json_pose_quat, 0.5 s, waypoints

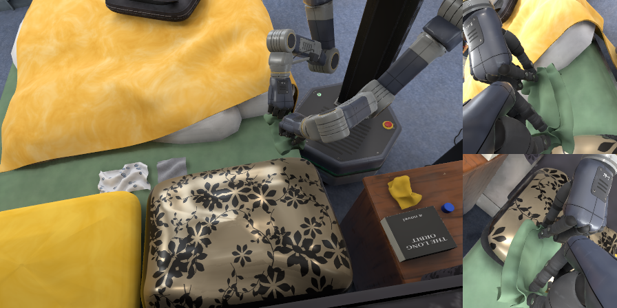R 433 -109 196, 13 -8 -99, 74 67 4, 0, tips 13 29 124, 18 42 122, 7 45 63, -10 43 56, -22 41 51. L 488 -30 197, 14 -9 -99, 44 90 -2, 0, tips 13 -36 124, 17 -49 125, 7 -45 62, -10 -43 56, -22 -42 51. Camera 955 196 1013, -33 -38 -86, -60 79 -12
{"right": {"position": [0.433, -0.109, 0.196], "rotation": [0.078, 0.406, 0.910, -0.010], "gripper": 0.000, "thumb": [0.013, 0.029, 0.124], "index": [0.018, 0.042, 0.122], "middle": [0.007, 0.045, 0.063], "ring": [-0.010, 0.043, 0.056], "little": [-0.022, 0.041, 0.051]}, "left": {"position": [0.488, -0.030, 0.197], "rotation": [0.077, 0.226, 0.971, -0.027], "gripper": 0.000, "thumb": [0.013, -0.036, 0.124], "index": [0.017, -0.049, 0.125], "middle": [0.007, -0.045, 0.062], "ring": [-0.010, -0.043, 0.056], "little": [-0.022, -0.042, 0.051]}}

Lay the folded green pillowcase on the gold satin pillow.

{"right": {"position": [0.604, -0.027, 0.235], "rotation": [0.130, 0.208, 0.969, 0.009], "thumb": [0.017, 0.049, 0.117], "index": [0.021, 0.026, 0.114], "ring": [-0.010, 0.042, 0.056], "little": [-0.022, 0.041, 0.052]}, "left": {"position": [0.623, 0.068, 0.233], "rotation": [0.131, 0.021, 0.991, -0.018], "thumb": [0.017, -0.060, 0.115], "index": [0.021, -0.028, 0.114], "middle": [0.007, -0.045, 0.063], "ring": [-0.010, -0.042, 0.056]}}
